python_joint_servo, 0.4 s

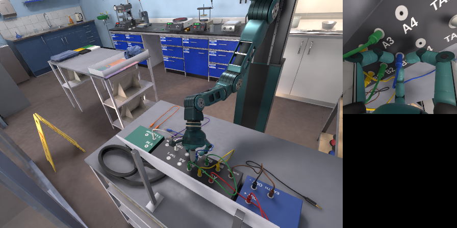R joints 9 37 66 24 -68 148, 635 -39 889, 1 5 -100, -93 -37 -3, 26, tips 0 -22 136, 18 10 136, -18 10 136. Torso joints 714. Base. Camera 1043 224 1503, -59 -54 -60, -59 79 -12
arm.servo_j([0.158, 0.638, 1.153, 0.411, -1.189, 2.583])
arm.gripper.move(0.026)
arm.move_thumb(0.000, -0.022, 0.136)
arm.move_index(0.018, 0.010, 0.136)
arm.move_middle(-0.018, 0.010, 0.136)
torso.move(0.714)
base.move(0.000, 0.000, 0.000)

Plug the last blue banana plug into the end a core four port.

arm.servo_j([0.159, 0.643, 1.262, 0.397, -1.294, 2.629])
arm.gripper.move(0.025)
arm.move_thumb(0.000, -0.021, 0.136)
arm.move_index(0.019, 0.010, 0.137)
arm.move_middle(-0.019, 0.011, 0.137)
